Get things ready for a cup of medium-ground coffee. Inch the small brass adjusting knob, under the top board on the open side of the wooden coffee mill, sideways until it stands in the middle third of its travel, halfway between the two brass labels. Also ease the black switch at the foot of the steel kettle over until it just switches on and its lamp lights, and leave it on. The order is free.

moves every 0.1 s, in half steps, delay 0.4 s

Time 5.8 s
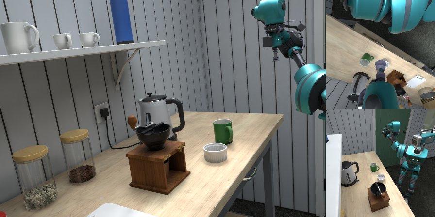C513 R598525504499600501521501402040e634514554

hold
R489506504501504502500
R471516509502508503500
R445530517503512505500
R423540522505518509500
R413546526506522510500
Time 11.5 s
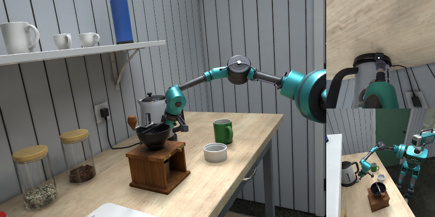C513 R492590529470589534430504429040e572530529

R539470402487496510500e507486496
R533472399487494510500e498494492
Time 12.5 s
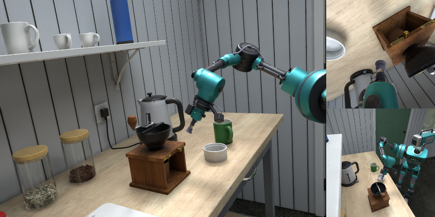C513 R511573476448585507440470426040e576521527

R496500493498498501500e494512501
Re497508502
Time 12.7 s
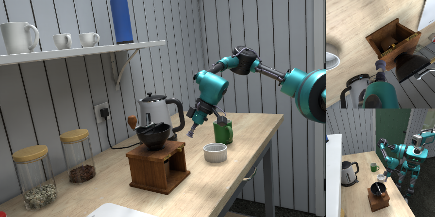C513 R510574469446584504442466426040e573523524

hold
hold
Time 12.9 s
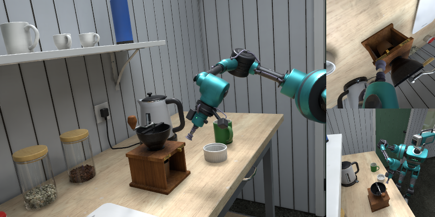C513 R509574463444583500444462427040e571525522

hold
R493518504
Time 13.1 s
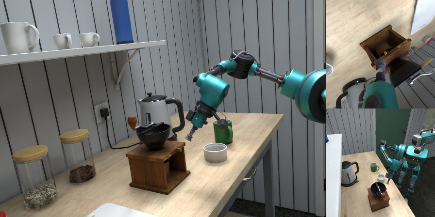C513 R509575462443582499444461427040e570526522

R487536505
R485536502
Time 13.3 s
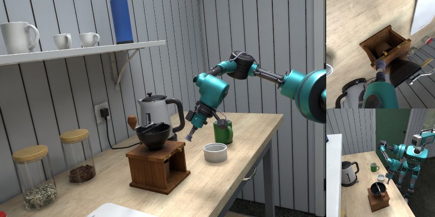C513 R509575462443582499445461427040e570527523

R486526499
R489514492e491512491
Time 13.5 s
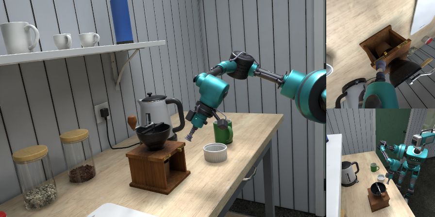C513 R508575462443582499445461427040e570527523

R491506489e492512493
R491500489e492512493
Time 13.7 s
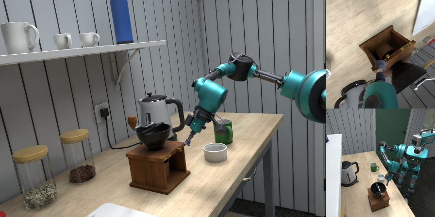C513 R507580462443582499445461427040e569528522

R494500490e492512493
R493500488e491510489
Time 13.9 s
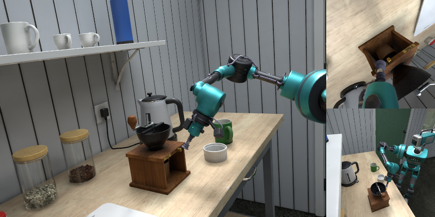C513 R505582462443582499445461427040e568530521

R491500489e493506488
R491500489e496500489
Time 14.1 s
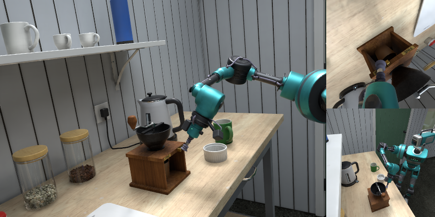C513 R504582461443582499445461427040e567531520

R491500489
R493500492
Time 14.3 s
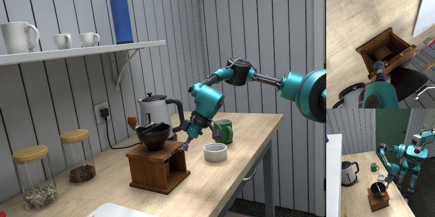C513 R504582460443582499445461427040e566532520

R495500496
hold
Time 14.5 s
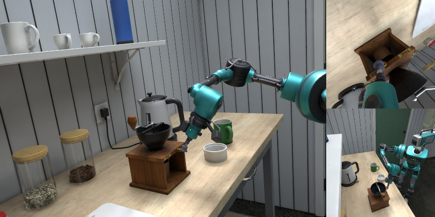C513 R503582458443582499445461427040e565533519

hold
hold
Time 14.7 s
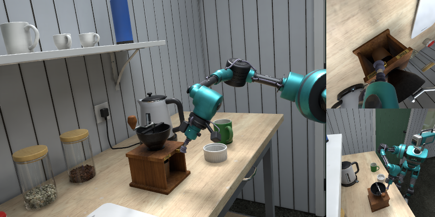C513 R502582457443582499445461427040e565533517

R499498498e498506501
R498498497e496512500
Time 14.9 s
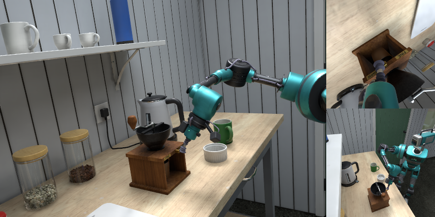C513 R502582457443582499445461427040e565533517

R497498495e495508496
R497498495e495508496
hold
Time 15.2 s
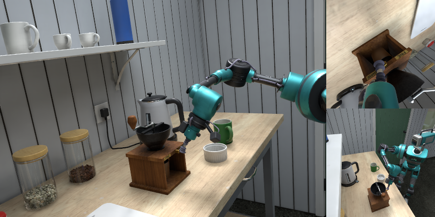C513 R502582457443582499445461427040e565533516

hold
hold
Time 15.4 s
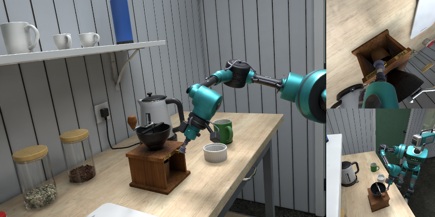C513 R502582457443582499445461427040e564534517

R513486507
R527468512
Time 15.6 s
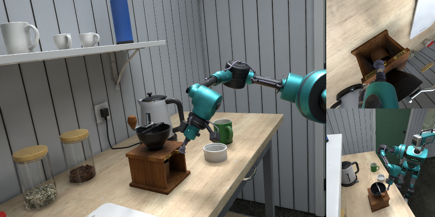C513 R501582456443582499445461427040e564535516

R538448511
R542434509
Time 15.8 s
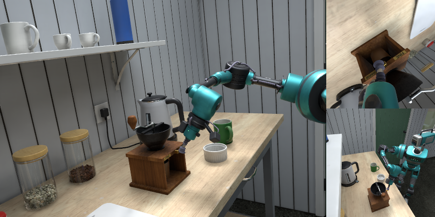C513 R501582456443582499445461427040e564535516

R539438508
R536448507e518480515
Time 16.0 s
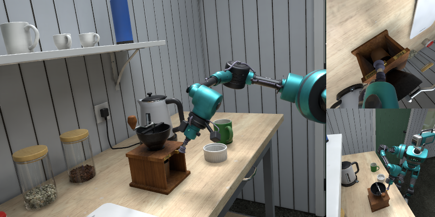C513 R502580456443582499445461427040e564534517

R525464504e510490510
R514478501
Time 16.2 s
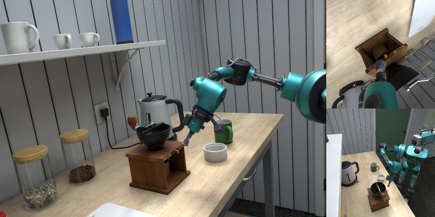C513 R507575458443582499445460427040e567531520

R506490499
hold
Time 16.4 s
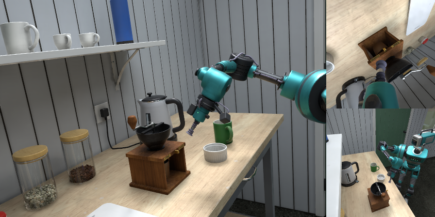C513 R510569458443582499445460427040e569527522

hold
hold
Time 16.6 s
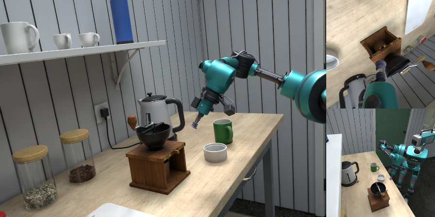C513 R514563459443582499445460427040e571526524

hold
hold
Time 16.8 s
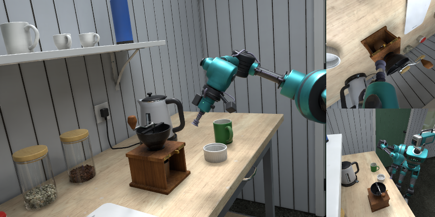C513 R515562459443582499445460427040e571526524

hold
hold
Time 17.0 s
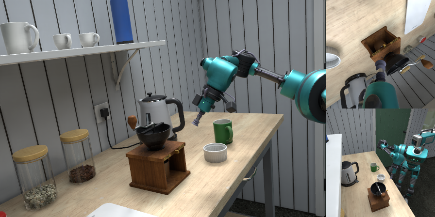C513 R515562459443582499445461427040e571526524

hold
hold
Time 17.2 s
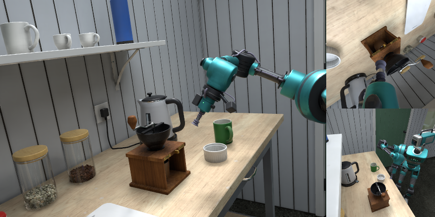C513 R515562459443582499445461427040e571526524

hold
hold
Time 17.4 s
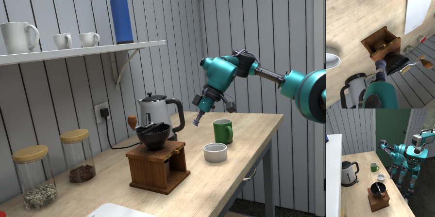C513 R515562459443582499445461427040e571526524

hold
hold
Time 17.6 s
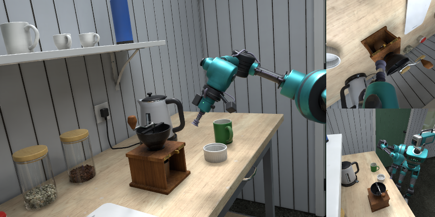C513 R515562459443582499445461427040e571526524

done
